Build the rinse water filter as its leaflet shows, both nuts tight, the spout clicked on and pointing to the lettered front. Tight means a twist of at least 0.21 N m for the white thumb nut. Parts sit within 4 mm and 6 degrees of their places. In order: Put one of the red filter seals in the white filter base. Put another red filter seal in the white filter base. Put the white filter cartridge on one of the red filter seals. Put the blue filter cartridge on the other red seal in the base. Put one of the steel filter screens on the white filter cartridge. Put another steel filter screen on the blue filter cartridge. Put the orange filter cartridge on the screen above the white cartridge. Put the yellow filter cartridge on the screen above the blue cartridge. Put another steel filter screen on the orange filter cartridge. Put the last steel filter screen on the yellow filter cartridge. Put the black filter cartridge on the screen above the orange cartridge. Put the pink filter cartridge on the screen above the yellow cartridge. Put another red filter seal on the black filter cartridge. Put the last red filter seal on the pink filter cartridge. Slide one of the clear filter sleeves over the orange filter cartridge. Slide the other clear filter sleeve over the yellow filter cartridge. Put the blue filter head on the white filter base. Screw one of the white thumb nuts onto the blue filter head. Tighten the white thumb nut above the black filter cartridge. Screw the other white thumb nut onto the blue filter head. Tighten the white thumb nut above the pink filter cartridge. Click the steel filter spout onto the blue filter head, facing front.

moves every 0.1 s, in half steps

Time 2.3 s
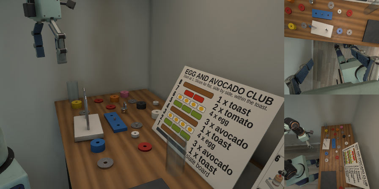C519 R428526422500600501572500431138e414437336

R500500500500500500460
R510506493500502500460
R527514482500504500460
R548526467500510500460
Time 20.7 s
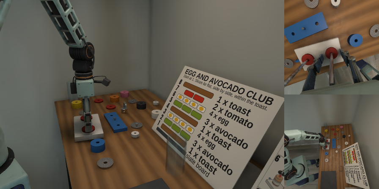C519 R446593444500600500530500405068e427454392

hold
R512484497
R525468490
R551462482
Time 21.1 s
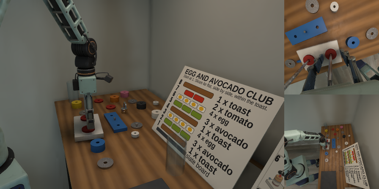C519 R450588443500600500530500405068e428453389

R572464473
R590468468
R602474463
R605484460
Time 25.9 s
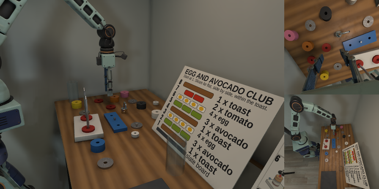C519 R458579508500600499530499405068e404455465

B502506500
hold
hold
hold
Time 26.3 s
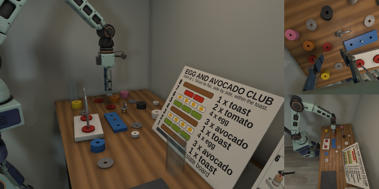C519 R458579509500600499530499405068e403455467

R518500495
R537502487
R563504478
R580504472
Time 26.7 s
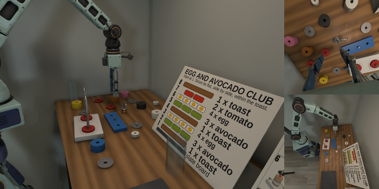C519 R468580506500600499530499405068e407458467

R594504467
R604506465
R606506464
R604508465
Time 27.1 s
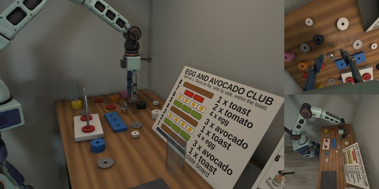C519 R491581498499600499530499405068e420466465

R606514464
R604520465
R594526467
R580528472
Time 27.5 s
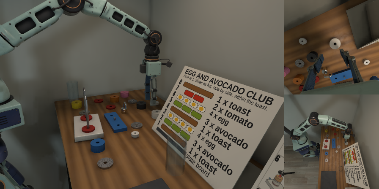C519 R512586491499600499530500405068e435481463

R557526482
R537520489
R520512495
hold
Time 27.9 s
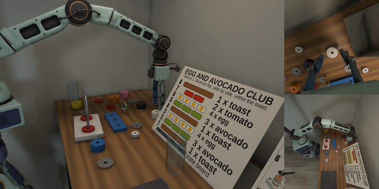C519 R519590488499600499530500405068e441490461

hold
hold
R498514496
R493526492
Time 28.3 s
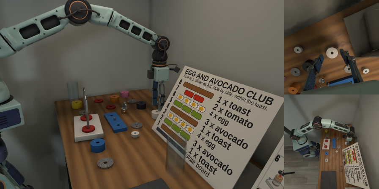C519 R519591488500600499530499405068e441490461

R494536494
R498536500
R500530500
R500518500
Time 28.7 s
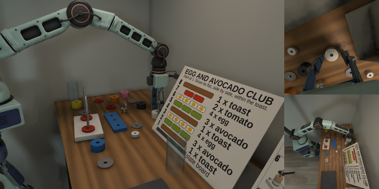C519 R519598487500600499530499405068e442493462

R500508500
R500504500
hold
hold
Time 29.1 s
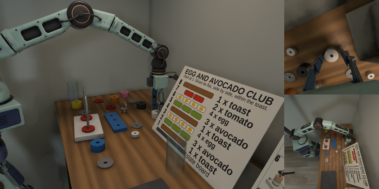C519 R518599487500600499530499405068e442493462

R500500500502500500470
hold
hold
hold
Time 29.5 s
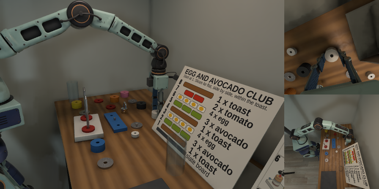C519 R518599487500600500530500405051e442493461

hold
hold
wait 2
R490482499
R478462496
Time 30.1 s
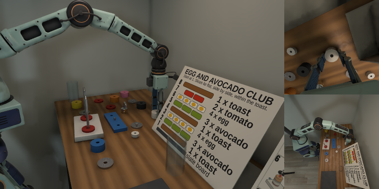C519 R518598487500600500530500405050e442491461

R459442491
R439434486
R420426482
R408424478
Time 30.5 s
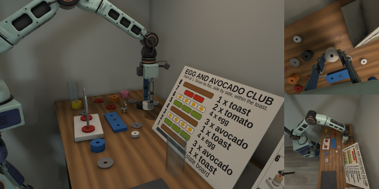C519 R505584484501600501530500405050e430472459

R404434477
R398440477
R396444477498500504500
R396446477
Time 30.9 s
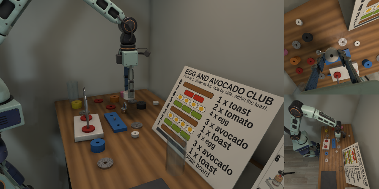C519 R483570479501600501530500405050e412454453

R398446477
R396446477
R394446477
R396450475
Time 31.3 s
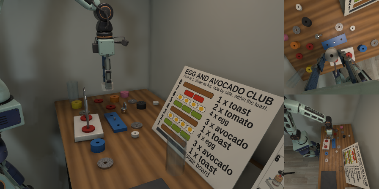C519 R460558474501600501530500405050e391442442

R404462477
R412476480
R433490487
R453498491
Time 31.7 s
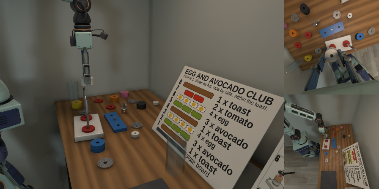C519 R441552470501600500530500405050e375438432

R478502496
R494502498
hold
hold
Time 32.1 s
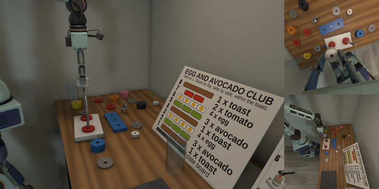C519 R438553469500600500530500405050e373437430

hold
R504506498
R506514498
R506518498
R502518500
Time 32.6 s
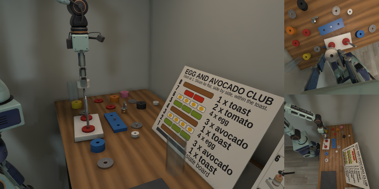C519 R439555469500600500530500405050e375438432

R498520500
R498526500
R500540500
R500554500
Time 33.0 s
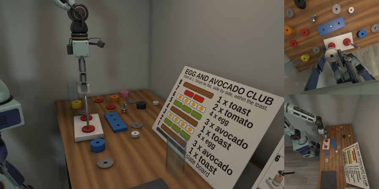C519 R439562469500600500530500405050e379438434

R500574500
R500590500
R500588500500500500500
R500580498
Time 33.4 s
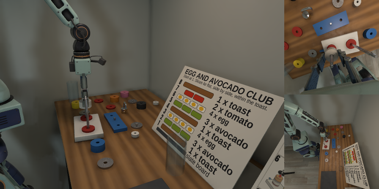C519 R439578469499600500530500405050e390442443

R498562498
R498540500
R498518500
R500506500
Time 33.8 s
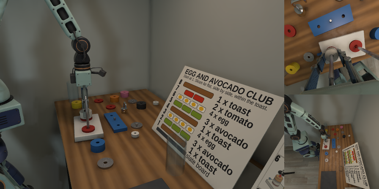C519 R439590469499600500530500405050e397445448

hold
hold
R500500500500500500518
hold
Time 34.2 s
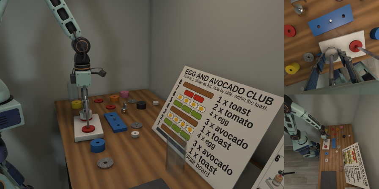C519 R439590469499600500530500405056e397445448

hold
hold
hold
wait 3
R510484495
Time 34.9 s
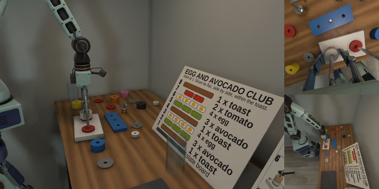C519 R439590469499600500530500405068e397445448

R523470490
R547466481
R568470469
R583480452
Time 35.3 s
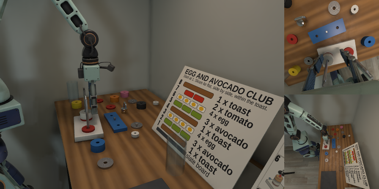C519 R449583464499600500530500405068e398445445

R584490436
R568496419
R551500404
R523510396
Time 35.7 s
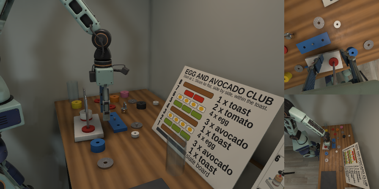C519 R465582444499600500530500405068e406447440

R502520394
R487526405
R478526421
R478522439
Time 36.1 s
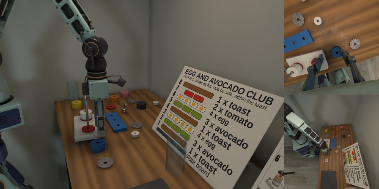C519 R462588424499600500530500405068e409448432

R483516459
R491510481
hold
hold
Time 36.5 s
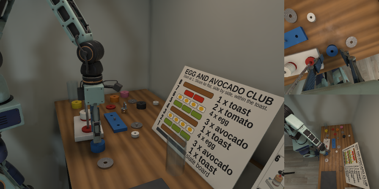C519 R460590420499600500530500405068e410448430

hold
R504512498
R506526496
R504534498
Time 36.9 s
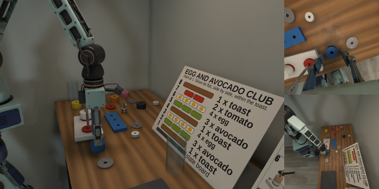C519 R461593420499600500530500405068e412450430

R502534498
R500528498
R500518500
R498510502
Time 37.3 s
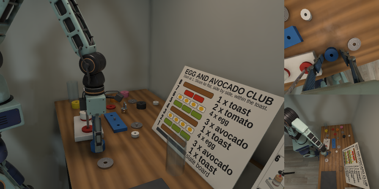C519 R461599420499600500530500405068e417453429

hold
R500500500
hold
R500500500500500500470
hold
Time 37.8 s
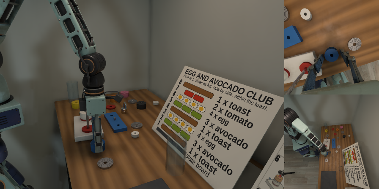C519 R461599420499600500530500405064e418453429

R500500500
hold
hold
hold
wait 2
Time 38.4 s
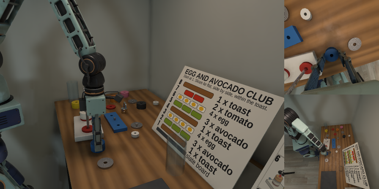C519 R461599420499600500530500405049e418453429

R498478502
R497454508
R491428517
R488408523
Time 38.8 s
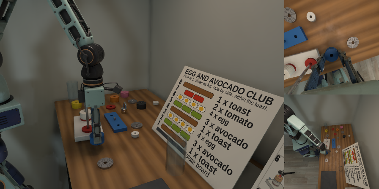C519 R460590422500600500530500405049e409448430

R482394529
R480386533
R478384536
R477390538
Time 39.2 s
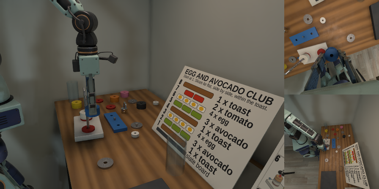C519 R456565429500600499530499405049e387439430

R472418552
R465452565
R466484559
R475500542
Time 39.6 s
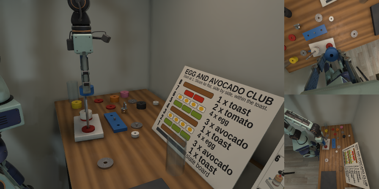C519 R450552440500600499530499405049e374437428

R489504521
R497502508
R498502500502500500500
R500500498
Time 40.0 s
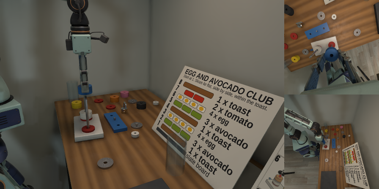C519 R447553444500600500530500405049e374437428

hold
hold
R500506498
R500514496
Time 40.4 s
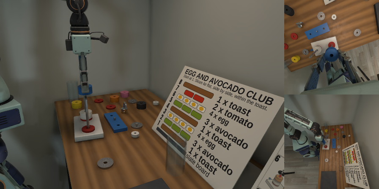C519 R447553444500600500530500405049e374437428

R500518498
R500518500
R500520500
R500526500
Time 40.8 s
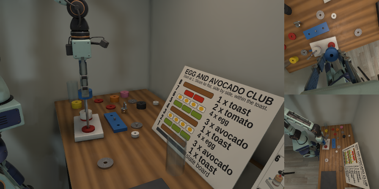C519 R447558443500600500530500405049e376438429

R500540500
R500554500
R500572500
R498588500
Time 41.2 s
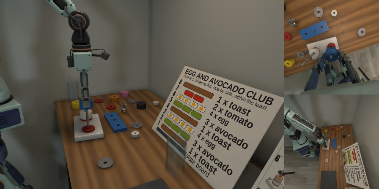C519 R447570443499600500530500405049e385439432

R498588500
R498582500
R500562500
R500540500
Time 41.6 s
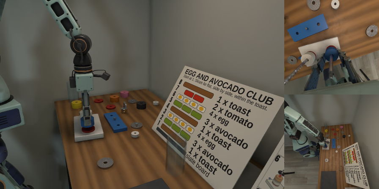C519 R447588443499600500530500405049e399444437

R498520498
hold
hold
R500500500498500500518
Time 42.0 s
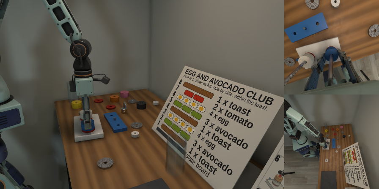C519 R447590443500600500530500405049e402445437

hold
R500498500500500500500
hold
hold
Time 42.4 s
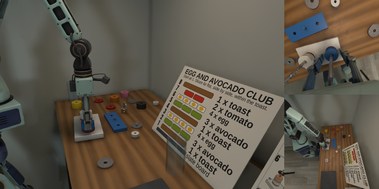C519 R447590443500600500530500405068e401445438

hold
R507484508
R517468519
R535466542
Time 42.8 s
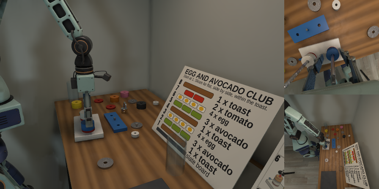C519 R449587445500600500530500405068e399444438

R551472565
R562480584
R567488592
R565494600
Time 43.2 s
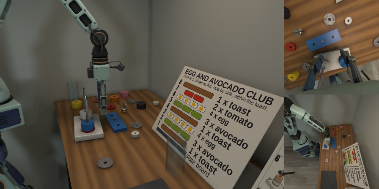C519 R461582463500600499530500405068e404447445

R559498600
R558498606
R554500606
R550500609
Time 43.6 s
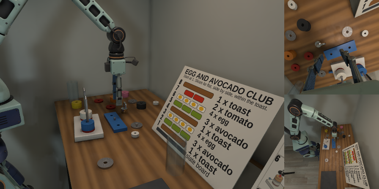C519 R474581486499600499530500405068e412456456

R546500611
R540500611
R536502612
R532510612
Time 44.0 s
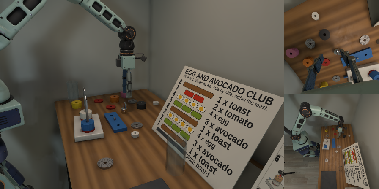C519 R482581510499600499530500405068e419467469

R528522610
R521540593
R513554573
R510550549
